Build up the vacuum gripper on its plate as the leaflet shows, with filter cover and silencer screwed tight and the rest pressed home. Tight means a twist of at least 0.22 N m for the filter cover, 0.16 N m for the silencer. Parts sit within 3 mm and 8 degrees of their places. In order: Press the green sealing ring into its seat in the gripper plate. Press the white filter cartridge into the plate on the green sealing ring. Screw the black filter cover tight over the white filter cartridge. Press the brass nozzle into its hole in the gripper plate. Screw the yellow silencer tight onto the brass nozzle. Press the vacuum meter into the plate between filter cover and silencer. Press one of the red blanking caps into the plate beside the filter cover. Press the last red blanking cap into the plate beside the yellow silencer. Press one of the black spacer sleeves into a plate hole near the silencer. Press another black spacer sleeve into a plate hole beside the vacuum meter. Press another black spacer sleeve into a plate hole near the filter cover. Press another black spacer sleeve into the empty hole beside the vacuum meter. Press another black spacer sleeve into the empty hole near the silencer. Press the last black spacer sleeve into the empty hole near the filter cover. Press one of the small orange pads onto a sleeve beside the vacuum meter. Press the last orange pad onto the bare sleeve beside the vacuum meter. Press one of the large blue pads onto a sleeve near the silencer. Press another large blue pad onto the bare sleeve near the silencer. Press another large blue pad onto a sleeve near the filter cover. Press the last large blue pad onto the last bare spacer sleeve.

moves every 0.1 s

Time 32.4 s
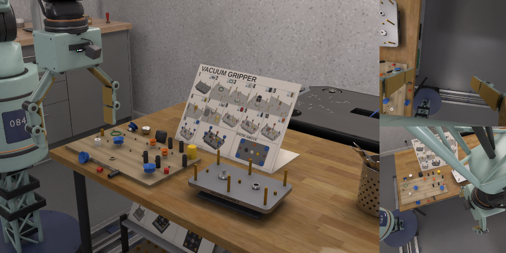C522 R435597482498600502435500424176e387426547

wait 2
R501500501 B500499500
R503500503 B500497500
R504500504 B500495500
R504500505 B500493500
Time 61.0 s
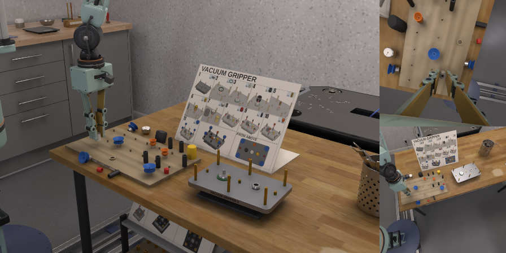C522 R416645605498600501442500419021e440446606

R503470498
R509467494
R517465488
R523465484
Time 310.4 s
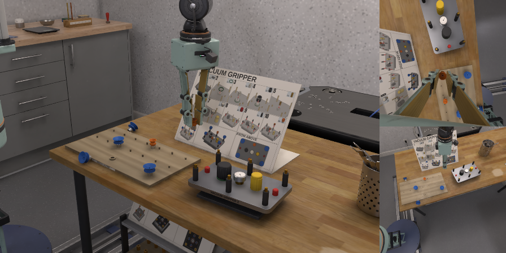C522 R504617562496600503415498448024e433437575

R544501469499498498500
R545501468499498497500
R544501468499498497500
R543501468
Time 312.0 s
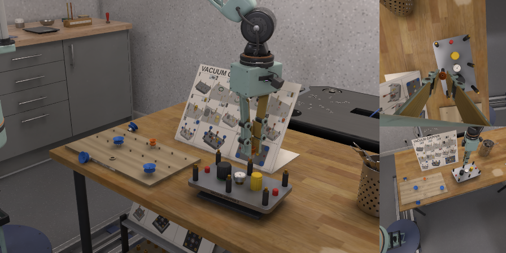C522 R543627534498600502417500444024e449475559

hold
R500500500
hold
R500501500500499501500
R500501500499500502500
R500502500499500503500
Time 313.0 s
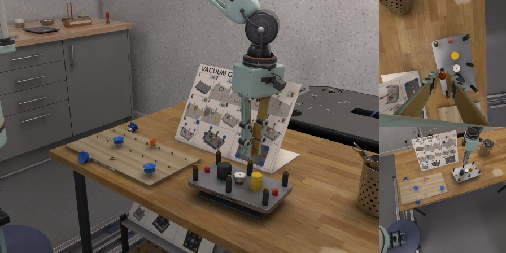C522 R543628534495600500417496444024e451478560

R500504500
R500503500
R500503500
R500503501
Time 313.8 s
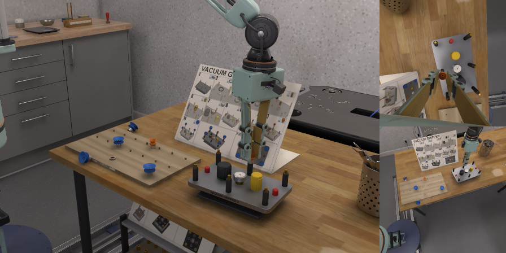C522 R543631534495600500417496444024e451480560

R500503500
hold
R500504501
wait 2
R500502500
R500501500
R500499500
R500498501
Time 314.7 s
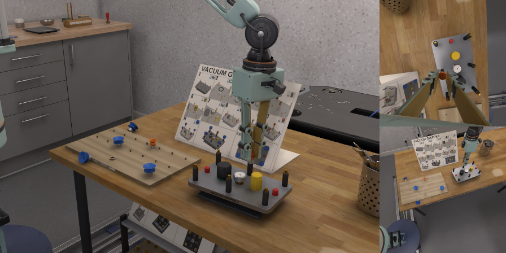C522 R543631534495600500417496444024e451480560

hold
hold
R500499500
R500500500500500500515
R500500500500500500514
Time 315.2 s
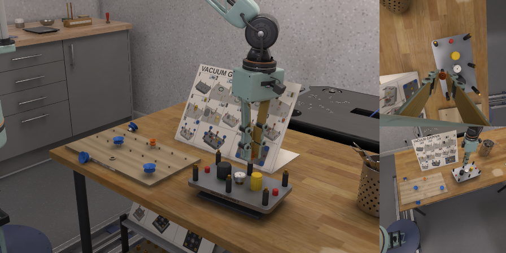C522 R543631534495600500417496444024e451480560

hold
hold
hold
R500498500
R500496500
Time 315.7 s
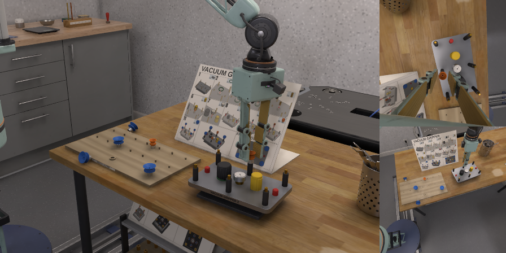C522 R543631534495600500417496444038e451479560

R500490500
R499487500
R499485500
R500487500
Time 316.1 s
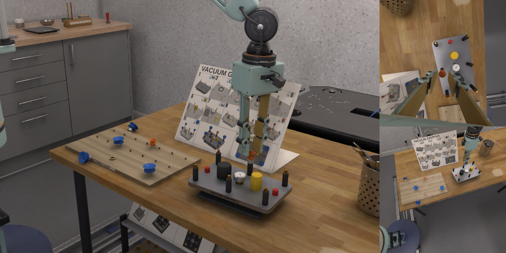C522 R543626534496600500417496444038e450476560

R501492500
hold
hold
hold
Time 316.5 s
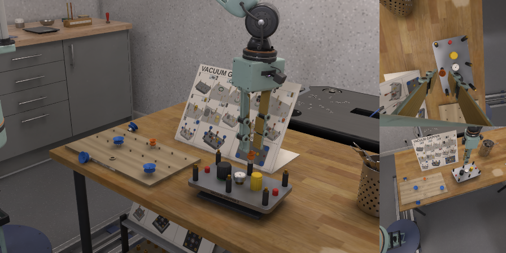C522 R543624534495600500417496444038e450475560

hold
R499496501
R496491503500499500500
R489485509500498500500
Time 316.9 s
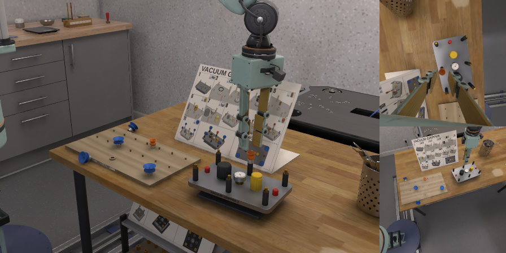C522 R542622535496600500418496443038e449473560

R481484516501497500500
R472487525501496500500
R466492531500494500500
R462499534500493501500
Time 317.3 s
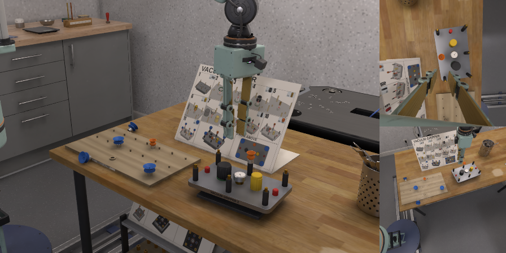C522 R530617546497600500422498437038e444458565

R461504534501493501500
R461507534501494501500
R461506535501494502500
R461506534501493502500
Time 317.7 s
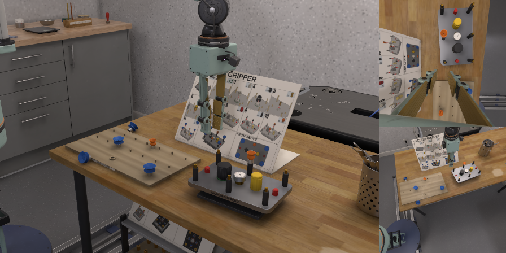C522 R514620560498600500428498430038e439446573

R461507534502493502500
R460507534502494501500
R461506534501494501500
R461507535501493502500
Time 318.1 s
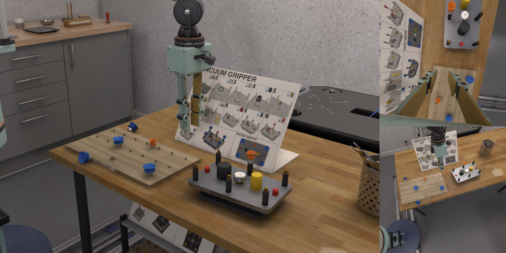C522 R497623573499600500435499424038e435438581

R461507534501493502500
R461507534502493501500
R461507534502494501500
R463509533501494501500
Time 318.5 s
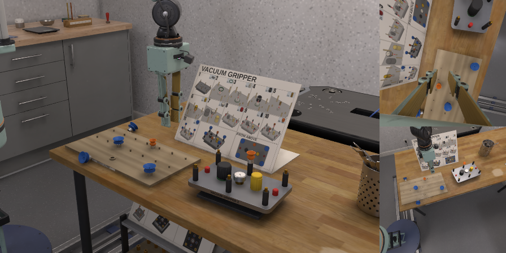C522 R481626587499600501443500418038e432433590

R464512531501495502500
R468516528501497502500
R473520523
R481524517
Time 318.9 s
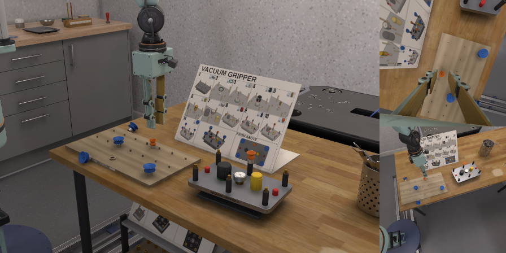C522 R468633598499600501446500416038e433434598

R488526510
R495527504
R498526501
R500522500
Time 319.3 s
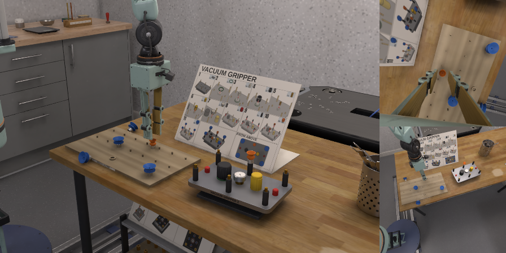C522 R466644600497600501446499416038e439443600

R500518500
R500515500
R499512500
R500508500
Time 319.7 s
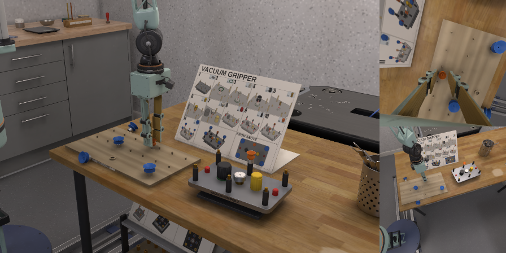C522 R466650600497600501446500416038e442449600

R500504500
R500502500
hold
hold
R500501500500500500477
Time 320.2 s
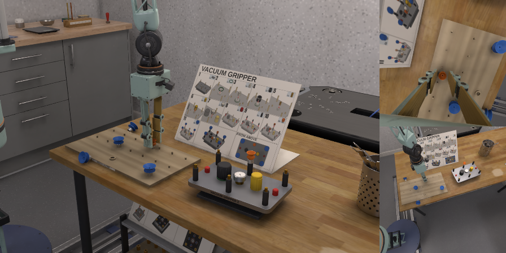C522 R466650600498600501446500416038e443450600

hold
R500500500
hold
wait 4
R500498500
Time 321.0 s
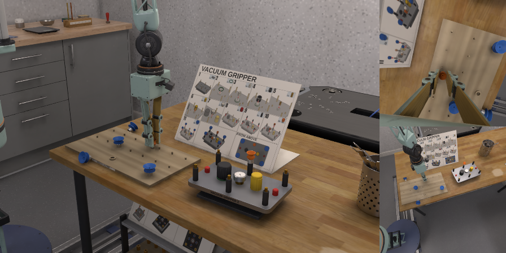C522 R466651600498600501446500416024e443450600

R500496500
R500492501
R500487501
R500481500
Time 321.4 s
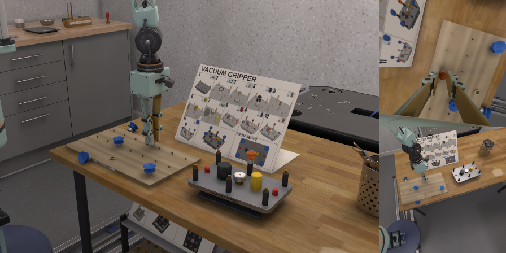C522 R466647600498600501446500416024e441447600

R500476499
R502472497
R504467494
R508465487500501501500
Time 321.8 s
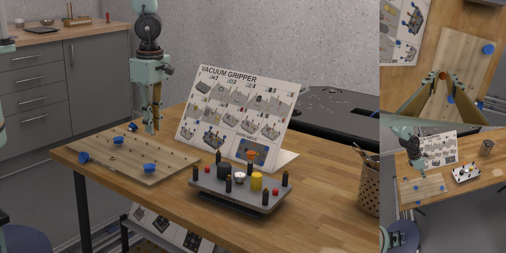C522 R466636599498600501446500416024e435437599

R513465480500502501500
R517466474500502501500
R520468470500503501500
R523477465500503500500
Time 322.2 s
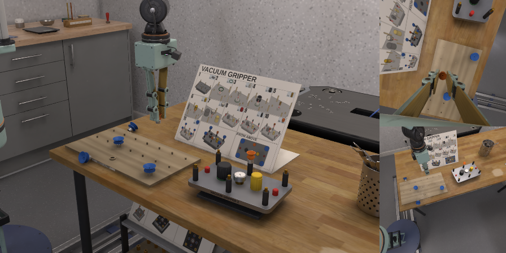C522 R472623591498600502444500417024e428427591

R526487461500504500500
R528495458499504500500
R528498457499504499500
R528500457499504498500
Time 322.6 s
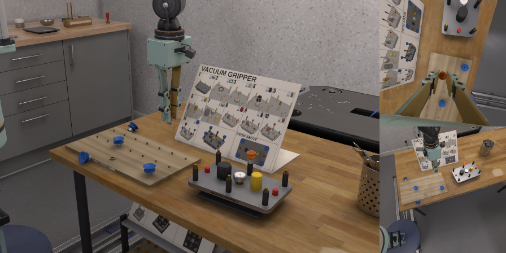C522 R484617573497600503439500421024e428429580

R528501456499505499500
R528501456498505499500
R528500456498504499500
R528500456498504498500
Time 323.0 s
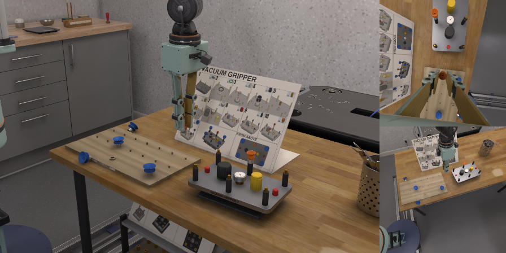C522 R496618555496600503434500425024e431436569

R528499456499504498500
R528500456499504499500
R529500456498504499500
R529500456498504498500
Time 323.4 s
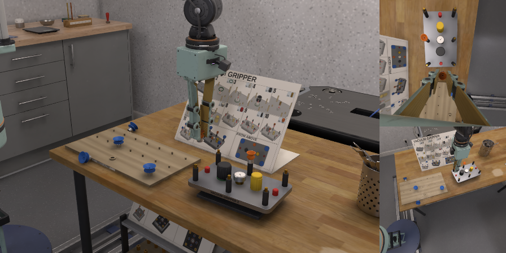C522 R508617537496600503430500429024e434444558

R528501457498504498500
R526502458499504498500
R525504461499504499500
R522508465
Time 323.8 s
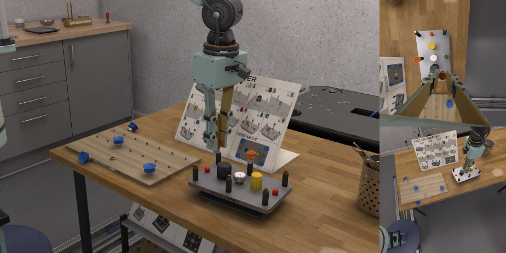C522 R519617520497600503426500433024e437454549

R519511470498501498500
R514514478
R509515486
R505515494
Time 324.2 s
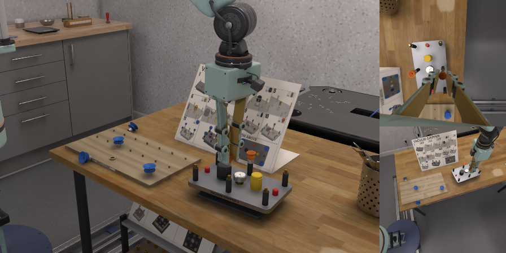C522 R525622510497600503425500434024e440464543

R501514498
R500510501
R500506501
R500503501
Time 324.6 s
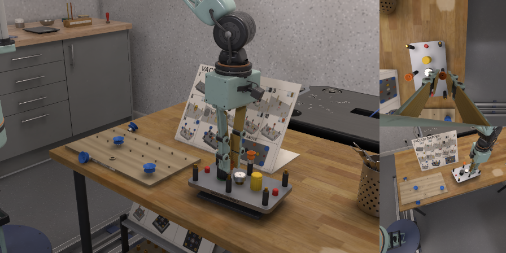C522 R526627510498600502425500434024e441467543

R500501500
hold
hold
hold
R500501501499500501500
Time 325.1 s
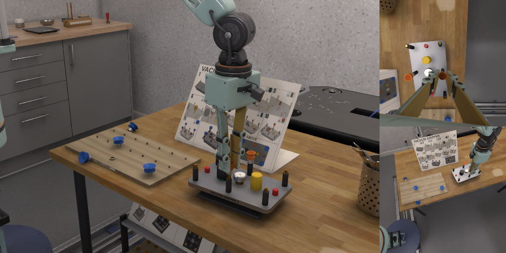C522 R526627510498600502425500434024e441467543

R500502501498500501500
R500503501498500501500
R500503500
R500503500
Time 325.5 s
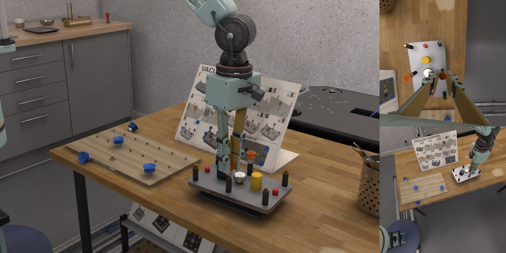C522 R526628510497600500425498434024e442468544

R500503500
R500503500
R500503500
R500504500
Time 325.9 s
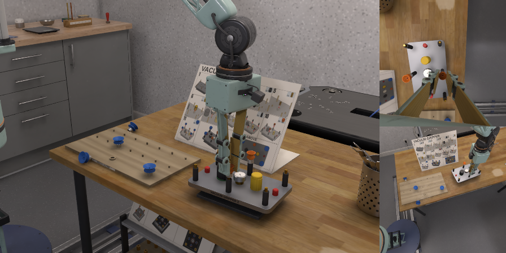C522 R526630510497600500425498434024e442469544

R500503500
R500503500
R499503500
R499503500
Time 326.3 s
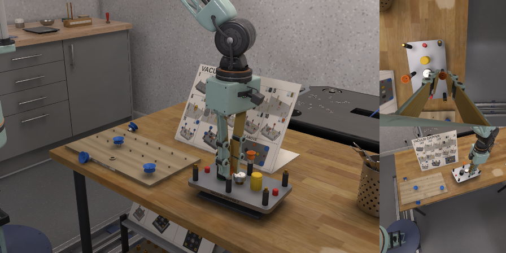C522 R526631510497600500425498434024e442469544

R500503500
R500503501
R500504501
hold
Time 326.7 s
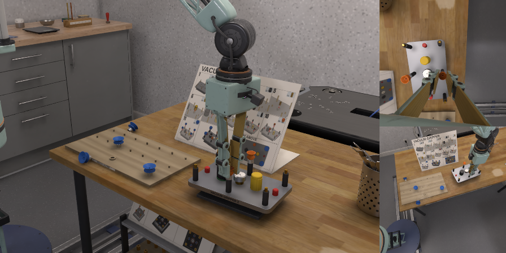C522 R526631510497600500425498434024e443470544

R499505500
R499506500
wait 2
R500504501
R499502501
R499500501
R499498500
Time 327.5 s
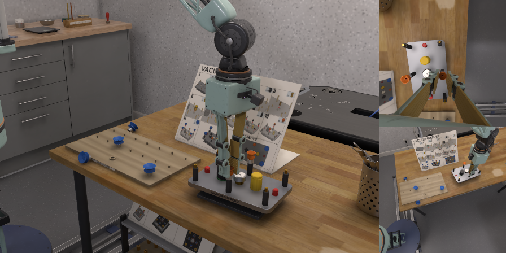C522 R526631510498600500425498434024e442469544

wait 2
R500499501
R500500501500500501514
hold
R499500500
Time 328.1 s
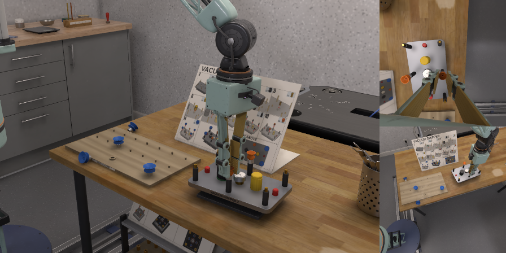C522 R526631510497600500425497434024e443470544

hold
hold
hold
hold
